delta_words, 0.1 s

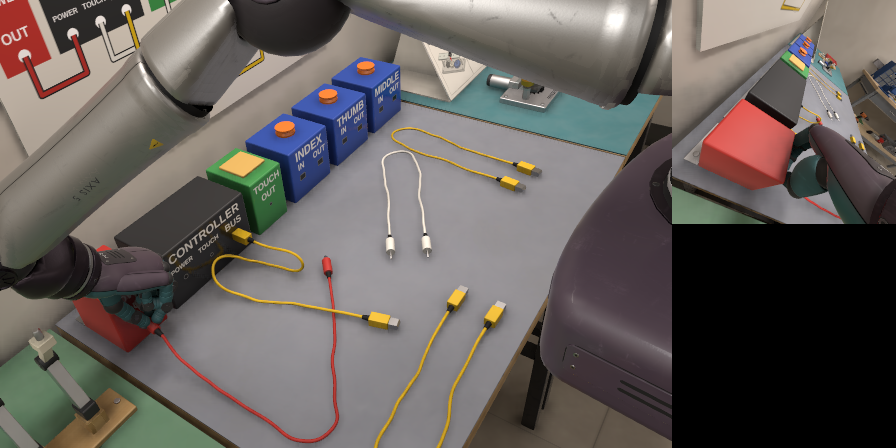R -282 545 497, -2 100 -1, 63 2 77, 0, tips 13 43 122, 23 58 125, 7 58 125, -10 43 56, -22 42 51. Base. Camera 1394, -5 64 77, 100 8 0

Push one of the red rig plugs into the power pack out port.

R left 9 down 2 away 1 tipaway 0 close 1t504499501i500496499m499495497r500500501l501499501 B500500500
